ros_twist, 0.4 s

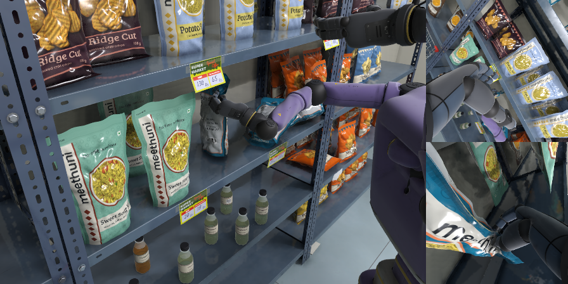R 718 -295 1150, 37 -85 37, 85 47 22, 0, tips 11 33 105, 26 45 105, 7 45 105. L 472 93 1452, 4 -100 -2, -95 -5 31, 83, tips 17 11 104, 26 -92 107, 7 -92 107. Camera 732 795 1547, 0 -89 -46, -100 0 -1

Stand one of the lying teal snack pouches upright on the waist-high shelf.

right_twist: {linear: {x: -0.085, y: 0.038, z: -0.032}, angular: {x: -0.12, y: -0.27, z: 0.02}}
right_gripper: {position: 0.000}
right_thumb: {thumb_x: 0.000, thumb_y: 0.000, thumb_z: 0.000}
right_index: {index_x: 0.000, index_y: 0.000, index_z: 0.000}
right_middle: {middle_x: 0.000, middle_y: 0.000, middle_z: 0.000}
left_twist: {linear: {x: 0.000, y: 0.000, z: 0.000}, angular: {x: 0.00, y: 0.00, z: 0.00}}
left_gripper: {position: 0.083}
left_thumb: {thumb_x: 0.000, thumb_y: 0.000, thumb_z: 0.000}
left_index: {index_x: 0.000, index_y: 0.000, index_z: 0.000}
left_middle: {middle_x: 0.000, middle_y: 0.000, middle_z: 0.000}
